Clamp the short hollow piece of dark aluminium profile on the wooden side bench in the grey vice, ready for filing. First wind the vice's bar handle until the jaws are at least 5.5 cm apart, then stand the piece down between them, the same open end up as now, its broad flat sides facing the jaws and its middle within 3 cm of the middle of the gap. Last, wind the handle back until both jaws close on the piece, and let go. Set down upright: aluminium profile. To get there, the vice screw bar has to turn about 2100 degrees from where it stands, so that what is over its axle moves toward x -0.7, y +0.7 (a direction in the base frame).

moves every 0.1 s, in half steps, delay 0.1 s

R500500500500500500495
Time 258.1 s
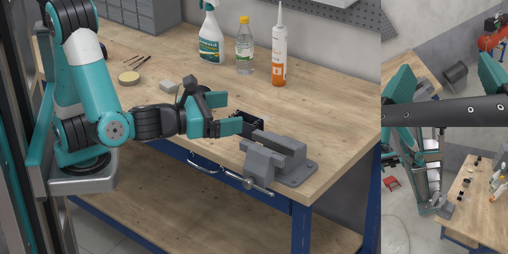C534 R513688542596507526525505403094e432632551

R513508502498496499500
R537520503493492495491
R560536505489488495500
R575546511486482493492
R583552514484480491500
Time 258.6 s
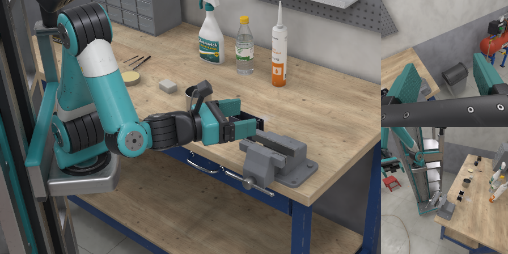C534 R522693543595506532532498405072e439636545

R586556516484480491492
R584556519484480491500
R582558523484480491491
R580562529482480490500
R574564534482480490492
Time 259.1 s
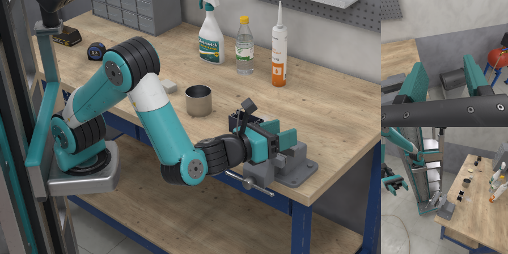C534 R545708548587505549549481415055e462652534

R561570542483480493500
R548576553483480493492
R524576560482480490500
R496578565482478490491
R465574564484478491500
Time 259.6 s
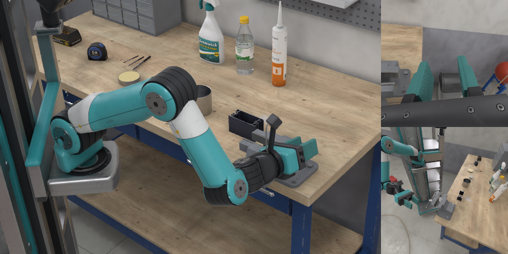C534 R557727561577507563561464429031e480669533

R444570559484480491492
R428564547484480491500
R421562540483478493491
R418558531483478493500
R414560525484478491494
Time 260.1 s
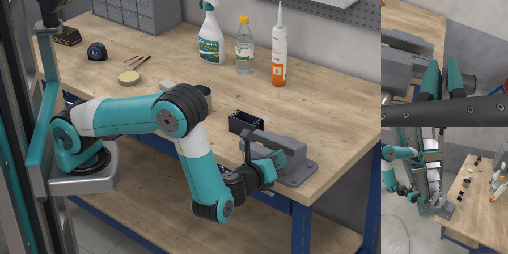C534 R540745575564512576570450449013e485679531

R411562519484478491500
R412564512483478493495
R422558507485480494500
R437548503487484494500
R458532500491490496500
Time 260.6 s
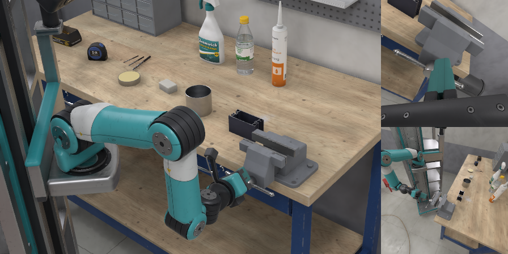C534 R519761579551519584573439469000e482687523

R481514499
hold
hold
R502498504
R516488523
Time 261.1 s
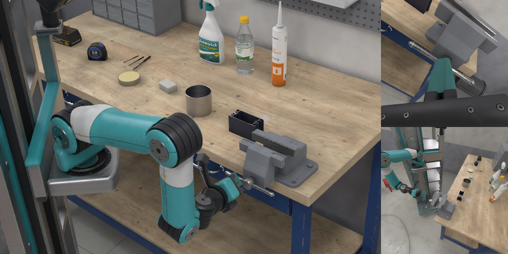C534 R515764579549521585573437473000e481690520

R526480543
R523488555
R511502554
R498512542
R488516531
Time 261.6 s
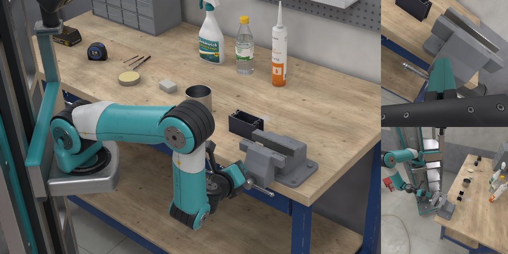C534 R519762591549521585573437474000e488688530

R481524523
R479530520
R483532515
R488534511
R491552506
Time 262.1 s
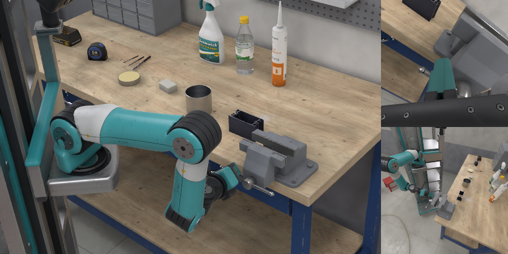C534 R515769596549521585573437473000e491696531

R497570500
R522582479
R547580457
R568556438
R579508428
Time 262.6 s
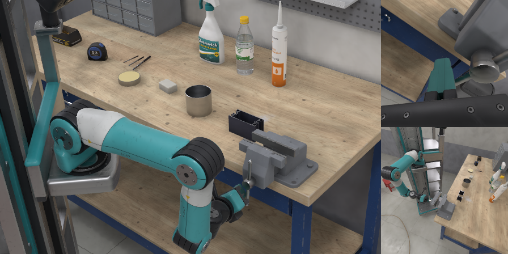C534 R520786590549520585573437473000e492712529

R572454435
R554420450
R523390477
R495384504
R453416540
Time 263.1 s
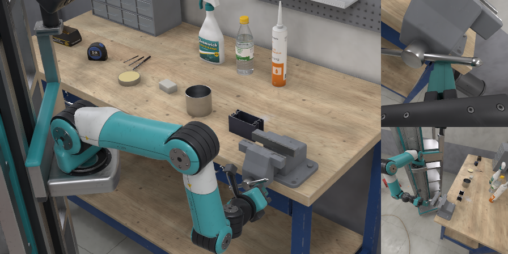C534 R531771580549522585573437474000e490700527

R427446563
R416498571
R424546564
R451584539
R471610521
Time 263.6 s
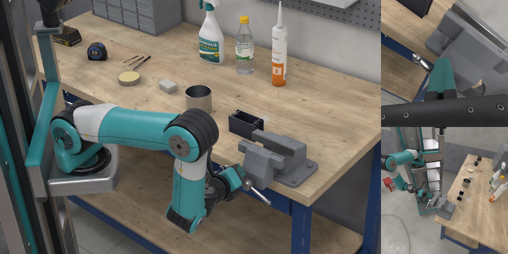C534 R517767592552520583571435472000e489693529

R509610487
R548582453
R573544434
R580494427
R568444438
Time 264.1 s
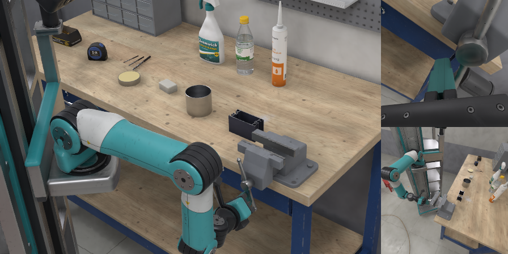C534 R524786585548520585573437473000e491713527

R542412461
R515390486
R484388513
R444426549
R422456567
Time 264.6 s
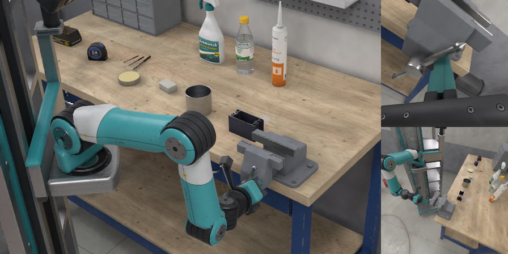C534 R528765581549522584573437474000e488693527

R420514569
R430558559
R456594535
R480616515
R524600476
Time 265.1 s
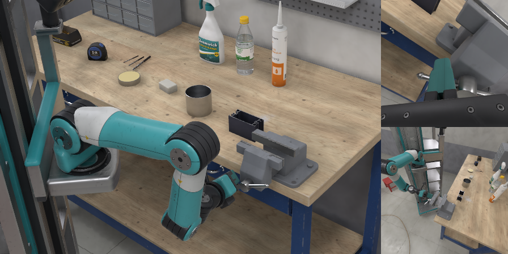C534 R513776593550520584572436473000e490700527

R557572447
R576526429
R579478428499500502500
R559432446
R538402466
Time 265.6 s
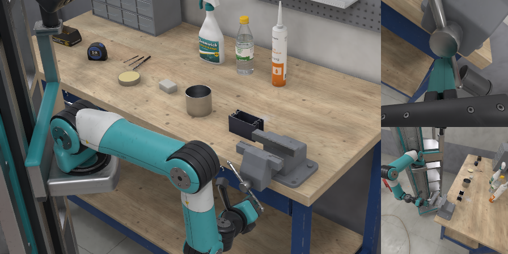C534 R527783580547521586574438475000e489711525

R507386493
R471394524
R436436553
R419472568
R423528566
